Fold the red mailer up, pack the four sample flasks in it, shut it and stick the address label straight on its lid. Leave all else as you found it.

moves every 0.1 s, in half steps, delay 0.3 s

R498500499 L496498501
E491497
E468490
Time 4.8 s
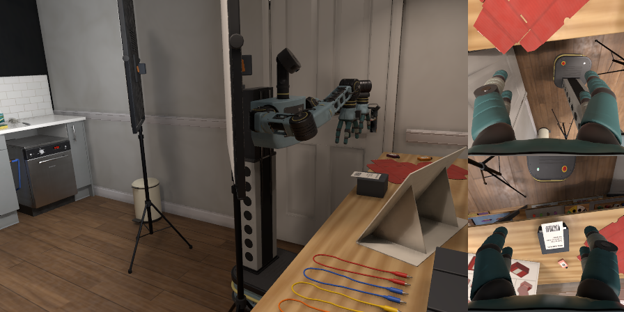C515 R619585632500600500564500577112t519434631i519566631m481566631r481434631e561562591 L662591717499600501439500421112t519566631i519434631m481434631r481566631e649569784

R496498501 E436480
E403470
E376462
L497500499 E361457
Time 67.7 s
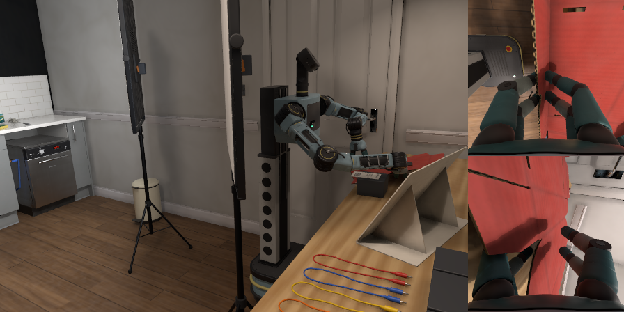C515 R694629662546539580509408539044t519470631i519530631m481530631r481470631e592604622 L661638709514599490584483449000t519504630i519491630m481492630r481504630e681586785

L501496498503500503500
hold
hold
hold
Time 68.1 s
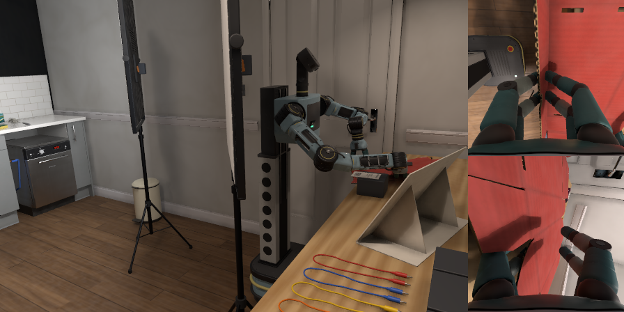C515 R694629662546539580509408539044t519470631i519530631m481530631r481470631e592604622 L661637709512599491585485449000t519504630i519492630m481492630r481504630e681585785

Rt500501500 Lt500484491i500531478m500530479r500474483
Lt500494497i500512494m500511494r500490495
Lt500501500i500499500m500499500r500501500
Lt500503500i500497500m500497500r500503500
Lt500505500i500496500m500496500r500505500
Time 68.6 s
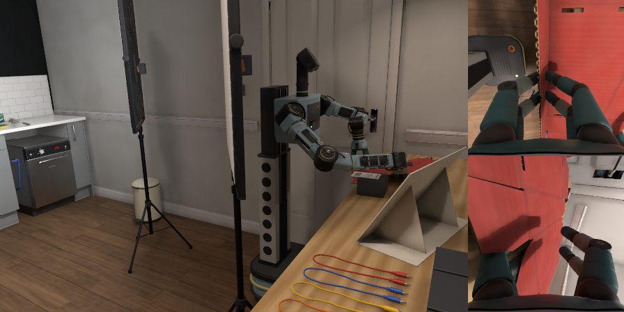C515 R694629662546539580508408539044t519470631i519530631m481530631r481470631e592604622 L661637708511599491585486449000t519504630i519491630m481491631r481505630e681585785

Lt500519500i500483500m500483500r500519500
Lt500528500i500470499m500470499r500530500
Lt500536501i500464500m500464500r500537501
Lt500537500i500462499m500462499r500540500
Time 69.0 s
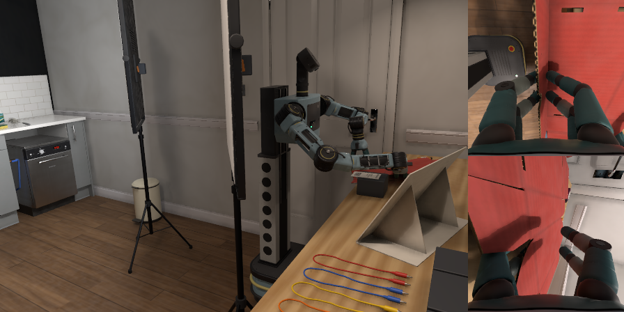C515 R694629662545539580508408539044t519470631i519530631m481530631r481470631e592604622 L661637708511599492585486449005t519509630i519487631m481487631r481508630e681585784

Lt500530500i500472500m500472500r500531500
Lt500518500i500481499m500481499r500523499
Lt500510499
Li500496500
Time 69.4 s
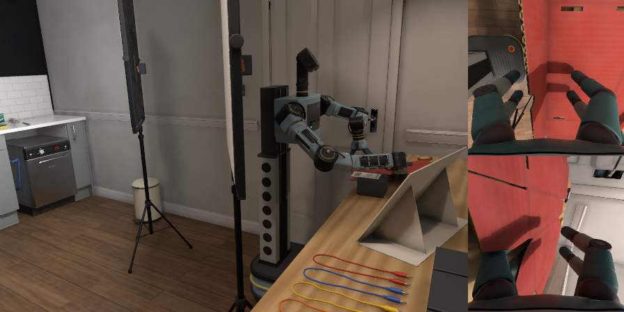C515 R694629662546539580509408539044t519470631i519530631m481530631r481470631e592604622 L661637708511599492585486449096t519556632i519444632m481444632r481554632e681585784

hold
Lt500501500
hold
hold
hold
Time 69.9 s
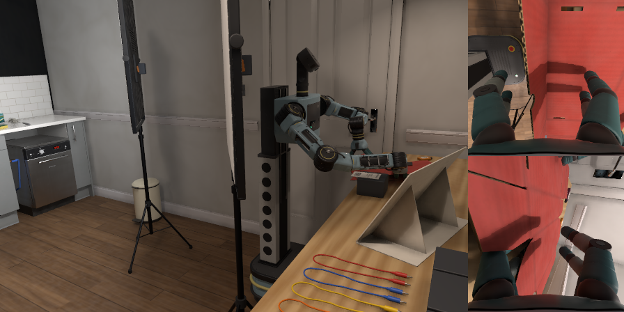C515 R694629662546539580509408539044t519470631i519530631m481530631r481470631e592604622 L661637708511599492585486449112t519566631i519434631m481434631r481566631e681585784

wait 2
L502500499
L504502499500502500500
L507504496
L509506495
L507508496500502500500
L507508496
L505510496
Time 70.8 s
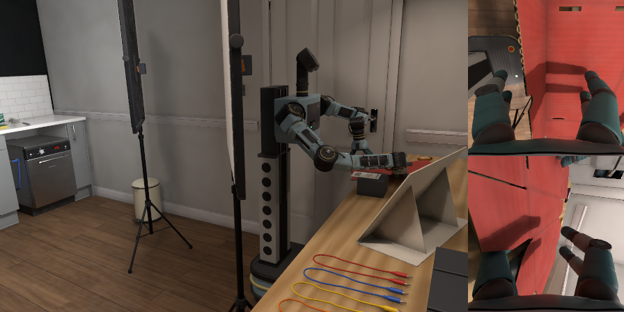C515 R694629662546539580509408539044t519470631i519530631m481530631r481470631e592604622 L662637708511599492585486448112t519566631i519434631m481434631r481566631e681585785

L503512497
L501514498
L499514498
L499512498
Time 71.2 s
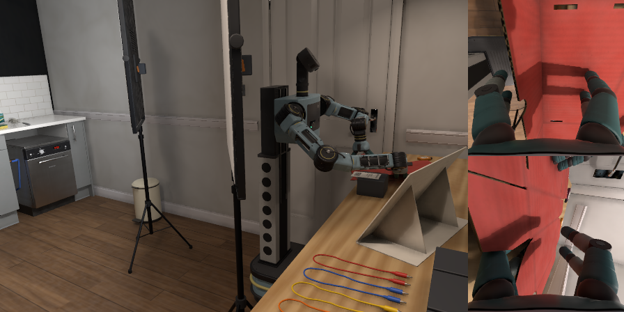C515 R694629662546539580509408539044t519470631i519530631m481530631r481470631e592604622 L664639707510599492584487448112t519566631i519434631m481434631r481566631e681586784

L500512500
Rt500501499 L500510500r500499500
hold
hold
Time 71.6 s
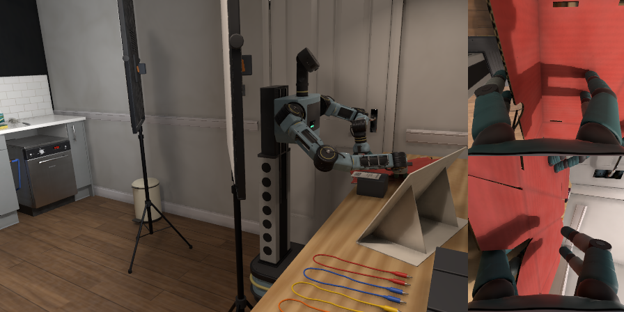C515 R694629662546539580508409539044t519469631i519530631m481530631r481470631e592604622 L664641707511599491584486448112t519566631i519434631m481434631r481567631e681587784

Lt500499501
Rt500503500 Lr500498501
Rt500504500
L500506500
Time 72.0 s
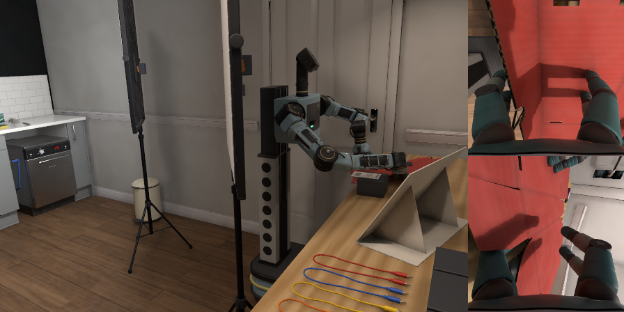C515 R694629662546539580508408539046t519468631i519530631m481530631r481470631e592604622 L664642707512599490584485448112t519567631i519434631m481434631r481567630e681587784

Rt500504500 L500508500t500498501
Rt500504500 L500510500
hold
Rt500505499 Lr500497502
L500510500
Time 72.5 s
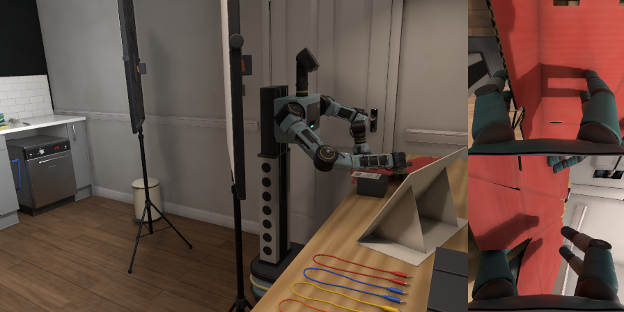C515 R694629662546539580508408539045t518469631i519530631m481530631r481470631e592604622 L664642707512599490584484448112t519567631i519434631m481434631r481567631e681587784

hold
Rt500505499 Lt500497501
L500510500
Lt500497500r500496501
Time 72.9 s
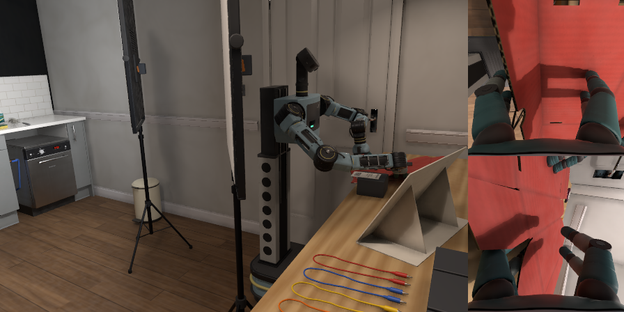C515 R694629662546539580508408539044t518469631i519530631m481530631r481470631e592604622 L664642707513599490584484448112t519567631i519434631m481434631r481567631e681587784

L500512500
hold
hold
hold
Lt500498502
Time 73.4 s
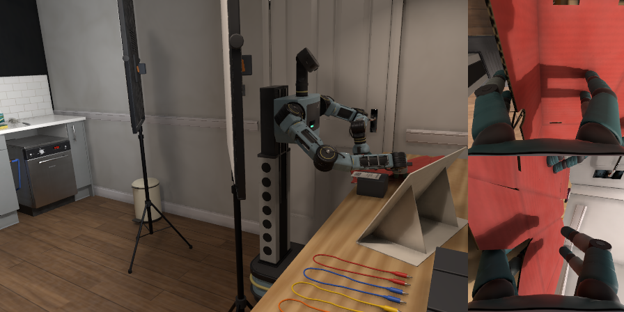C515 R694629662546539580508408539044t518470631i519530631m481530631r481470631e592604622 L664642706513599490584483448112t519566630i519434631m481434631r481566631e681587784

Rt501505500 L500514500
L500516500
L500518500
Lt499497501r500496502
Rt500506499 L500516500504502507500
L500518500
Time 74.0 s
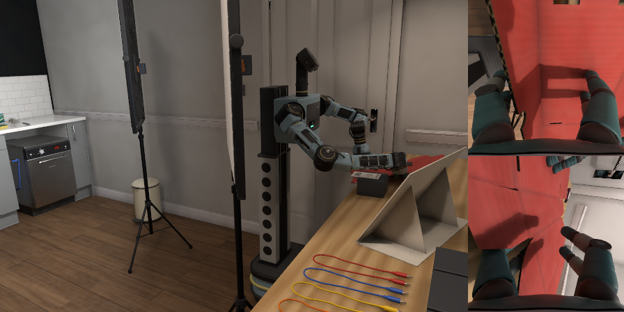C515 R694629662546539580508408540044t519469631i519530631m481530631r481470631e592604622 L664642706513599489584483448112t519567631i519434631m481434631r481566631e681587784

Rt500507499 Lr500495502
Lt499496502
Rt499507498 L500516500
L500518500
